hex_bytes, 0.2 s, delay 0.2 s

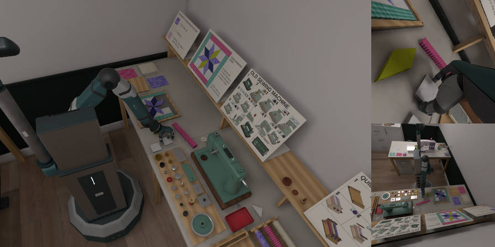R -35 1232 928, 11 97 -20, 88 0 48, 37, tips 15 11 124, 15 82 125, 7 43 73. Base. Camera 1247, 5 75 66, 100 -7 0

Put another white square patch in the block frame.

7FA7FE7E3800800800C63800800800800800800800800800800800800
